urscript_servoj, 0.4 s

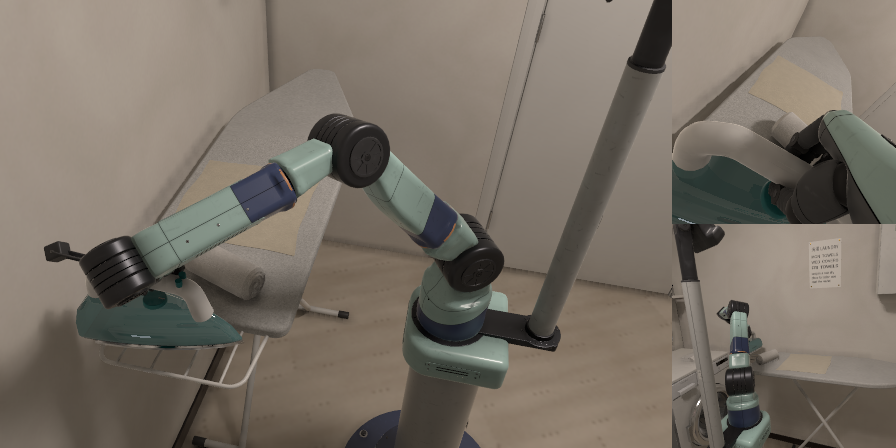R joints -29 42 24 58 -55 108 137, 552 273 1032, 22 -13 -97, 4 -99 14, 0, tips 15 38 122, 21 53 123, 5 47 120, -12 52 122, -27 58 109. Camera 115 879 1762, 14 -75 -65, -98 -21 3
servoj([-0.5088, 0.7364, 0.4155, 1.0116, -0.9629, 1.8871, 2.3857])
rq_move(255)
set_thumb([0.015, 0.038, 0.122])
set_index([0.021, 0.053, 0.123])
set_middle([0.005, 0.047, 0.120])
set_ring([-0.012, 0.052, 0.122])
set_little([-0.027, 0.058, 0.109])

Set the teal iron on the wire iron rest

servoj([-0.5027, 0.7281, 0.4184, 1.0855, -0.9431, 1.8496, 2.4375])
set_thumb([0.017, 0.066, 0.108])
set_index([0.019, 0.031, 0.112])
set_middle([0.005, 0.044, 0.118])
set_little([-0.025, 0.054, 0.108])
